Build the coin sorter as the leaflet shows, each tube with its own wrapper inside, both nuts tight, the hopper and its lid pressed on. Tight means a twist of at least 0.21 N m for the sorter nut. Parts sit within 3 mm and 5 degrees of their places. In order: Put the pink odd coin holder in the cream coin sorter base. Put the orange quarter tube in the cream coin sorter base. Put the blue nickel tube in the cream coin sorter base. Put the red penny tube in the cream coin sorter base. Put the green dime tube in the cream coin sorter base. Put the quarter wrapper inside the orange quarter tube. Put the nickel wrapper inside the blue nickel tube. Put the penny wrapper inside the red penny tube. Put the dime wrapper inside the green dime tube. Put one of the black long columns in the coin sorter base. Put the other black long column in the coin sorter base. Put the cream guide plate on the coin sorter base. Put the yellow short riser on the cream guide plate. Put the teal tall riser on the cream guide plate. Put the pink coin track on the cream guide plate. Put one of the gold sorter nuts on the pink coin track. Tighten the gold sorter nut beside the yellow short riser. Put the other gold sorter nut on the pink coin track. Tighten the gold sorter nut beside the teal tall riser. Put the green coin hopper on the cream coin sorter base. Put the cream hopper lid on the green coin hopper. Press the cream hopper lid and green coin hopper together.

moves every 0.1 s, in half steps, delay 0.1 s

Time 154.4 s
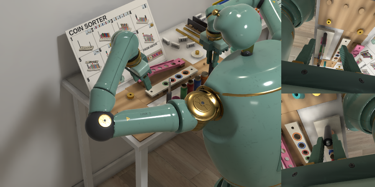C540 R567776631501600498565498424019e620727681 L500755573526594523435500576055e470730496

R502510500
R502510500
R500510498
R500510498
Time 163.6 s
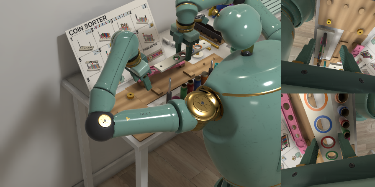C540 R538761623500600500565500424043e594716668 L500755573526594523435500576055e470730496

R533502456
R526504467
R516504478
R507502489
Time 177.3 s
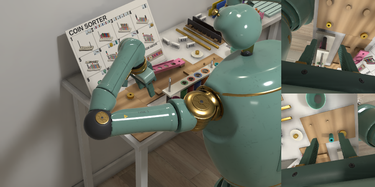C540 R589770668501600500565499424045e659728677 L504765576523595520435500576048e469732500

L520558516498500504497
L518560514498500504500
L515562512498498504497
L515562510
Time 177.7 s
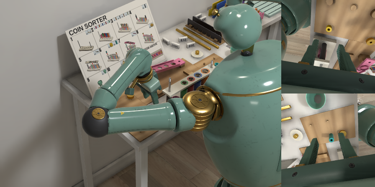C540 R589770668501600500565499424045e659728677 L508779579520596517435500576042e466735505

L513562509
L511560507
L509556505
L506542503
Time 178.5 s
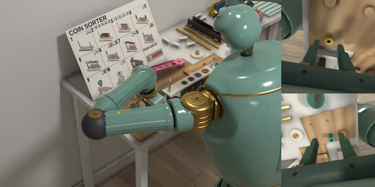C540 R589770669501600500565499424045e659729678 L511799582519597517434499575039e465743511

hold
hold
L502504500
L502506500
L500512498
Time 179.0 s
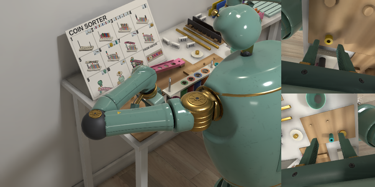C540 R589770668501600500565499424045e659729678 L511800582519597518434499575039e465743511

L500516498
L502518500500502500500
L502520502
L500514500
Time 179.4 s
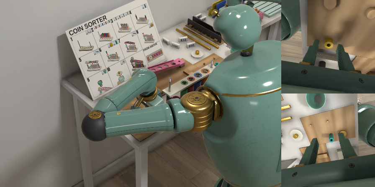C540 R589770668501600500565499424045e659729678 L512803582519597517435499576039e465745511

L500508500
hold
L500500500
L500500500500500500497
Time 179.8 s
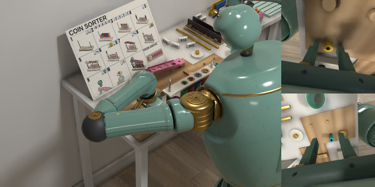C540 R589770668501600500565499424045e659729678 L512805583519597517435500576039e465746511

hold
L500498498500500500497
hold
L502498500500500500497
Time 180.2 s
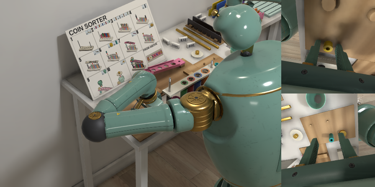C540 R589770668501600500565499424045e659729678 L511805583519597517435500576033e465746511

hold
L500500500500500500497
hold
L500500498500500500497
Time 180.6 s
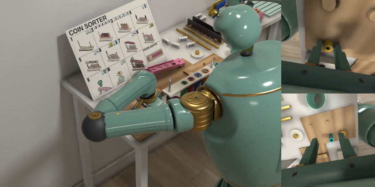C540 R589770668501600500565499424045e659729678 L511805583519597517435500576027e465746511

hold
L502498500500500500497
hold
L500498500500500502497
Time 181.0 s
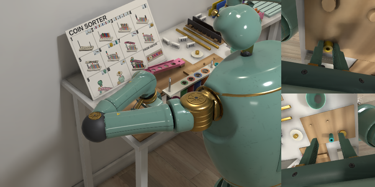C540 R589770668501600500565499424045e659729678 L511805583519597517435500576021e465746511

hold
L502500498500500500497
hold
hold
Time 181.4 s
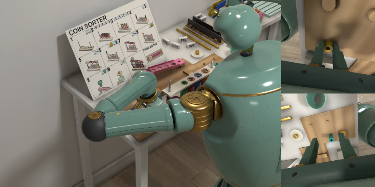C540 R589770668501600500565499424045e659729678 L511805583519597517435499576019e465746511

hold
L500488500
L500474500
L500454500
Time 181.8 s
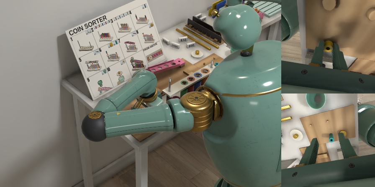C540 R589770668501600500565499424045e659729678 L511804583519597517435499576019e465746511

L500436500
L500426500
L500422500
L500420500
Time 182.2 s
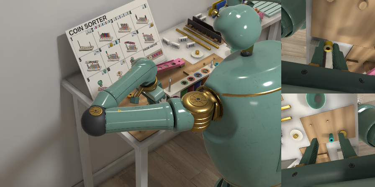C540 R589770668501600500565499424045e659729678 L511790583519597517435499576019e465740511

L502422500
L504424502
L507424505
L513426511
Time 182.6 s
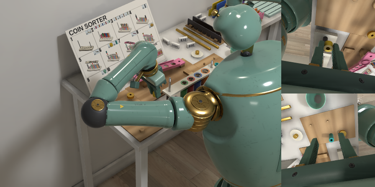C540 R589770668501600500565499424045e659729678 L512775583519597517435499576019e465732512

L522430518
L529438523e506450538
L533448528500498500500
L542472535
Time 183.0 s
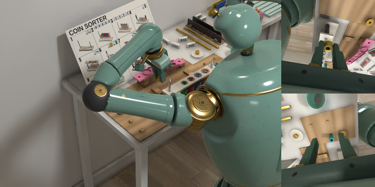C540 R589770669501600500565499424045e659728677 L516759586519597517435499576019e466722519

L551494545
L558502552502500498500
L562504551
L562504549
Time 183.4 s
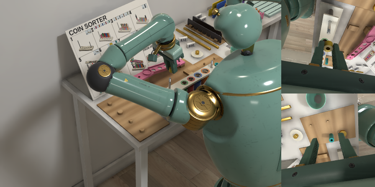C540 R589770669501600500565499424045e659728677 L526756596519597517434500575019e469715533

L560504550
L560506552
L560506552
L560506550
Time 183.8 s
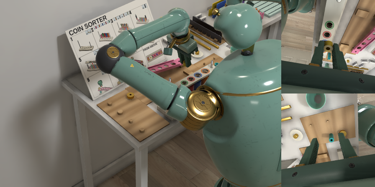C540 R589770668501600500565499424045e659728677 L540757607519597517434500575019e474711551

L558508550
L558506550
L560506550
L558512550
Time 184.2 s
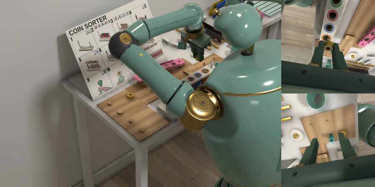C540 R589770668501600500565499424045e659728677 L554759619519597517434500575019e483709566

L556520548
L549526543
L540530534
L525528521
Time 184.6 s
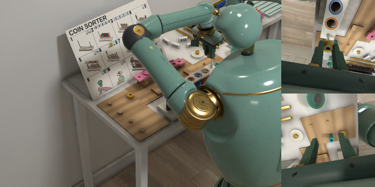C540 R589770669501600500565499424045e659728677 L566764629519597517434500575019e494710579

L511522509
L502512502
hold
hold
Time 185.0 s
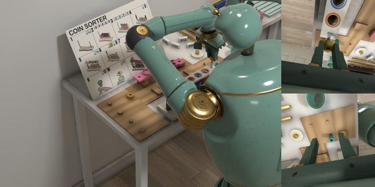C540 R589770668501600500565499424045e659728677 L568768631519597518434500575019e496712583

L500500498
hold
L500502500
L502504500
L502506500
L502506498
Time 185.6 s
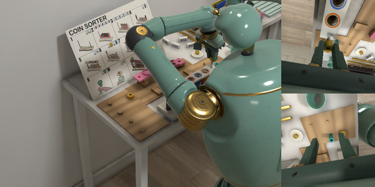C540 R589770668501600500565499424045e659728677 L568768631519597518434499575019e496713583

L502504498
L500504498
L500504500
L500504500
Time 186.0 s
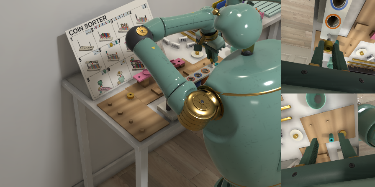C540 R589770668501600500565499424045e659728677 L568770631519597518434499575019e496714583

L500506500
L500508498
L502510498
L502510500
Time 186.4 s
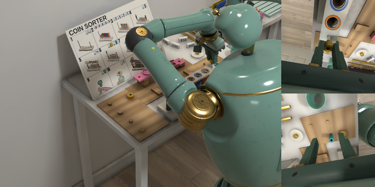C540 R589770668501600500565499424045e659728677 L568771631519597518434499575019e496715583

L500510500
L500510498
L500510498
L500510498
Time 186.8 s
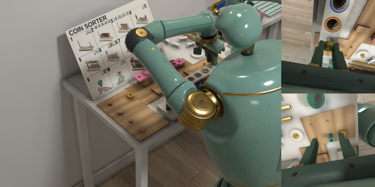C540 R589770668501600500565499424045e659728677 L568774631519597518434499575019e496716584

L500510498
L500510500
L502510500
L502508498
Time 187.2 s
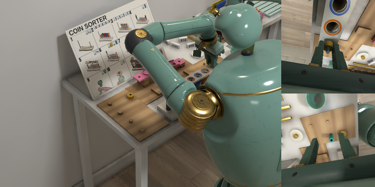C540 R589770668501600500565499424045e659728677 L568776631519597518434499575019e495717584

L500506498
L500504500
L500504500
hold
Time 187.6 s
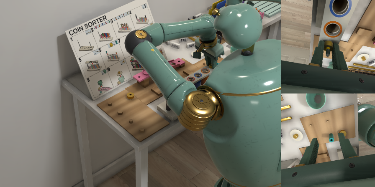C540 R589770668501600500565499424045e659728677 L568778631519597518434499575019e495718585

L500502500
L500504500
L500506498
L500500500
hold
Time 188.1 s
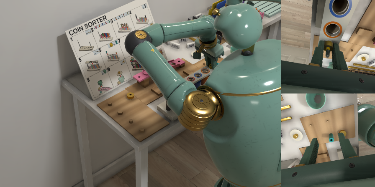C540 R589770668501600500565499424045e659728677 L568778631519596518434499575019e495719585

hold
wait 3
L502500498500500500521
hold
hold
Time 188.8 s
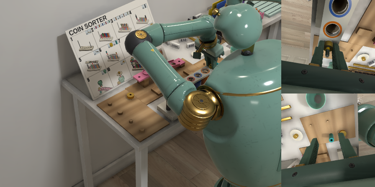C540 R589770668501600500565499424045e659728677 L568778631519596518434499575019e495719585

hold
L500494498
L498484498
L498470496
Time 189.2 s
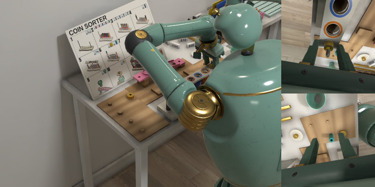C540 R589770668501600500565499424045e659728677 L568778631519597518434500575040e495719585

L495452494
L489442489
L477446478
L464454468
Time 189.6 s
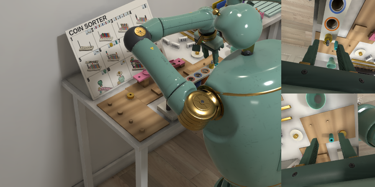C540 R589770669501600500565499424045e659728677 L566767629519596518434499575040e495713581

L455462459
L450470453
L446478452
L444484452
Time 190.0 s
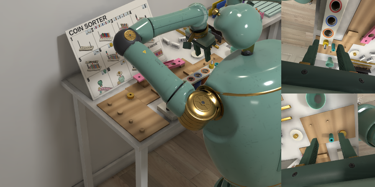C540 R589770668501600500565499424045e659728677 L557760622520596518434499575040e487709571

L446490450500500500500
L444494450
L444496450500502498500
L444498450500502498515
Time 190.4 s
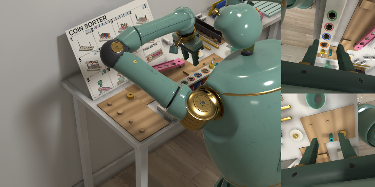C540 R589770668501600500565499424045e659728677 L544758610520596519434499575040e477710557

L444496450
L444494450500500500500
L444496450502500498500
L444496448
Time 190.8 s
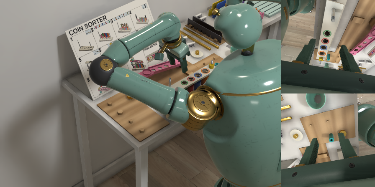C540 R589770668501600500565499424045e659728677 L533757601521596520434499575055e470714540

L444496448
L444496450500500500500
L444498452
L444502452500500498500
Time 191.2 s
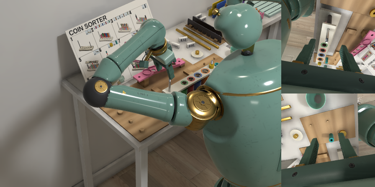C540 R589770668501600500565499424045e659728677 L519756589523595521434499575055e467720522

L444502452500500498500
L444502452502500498500
L446502452
L453504457
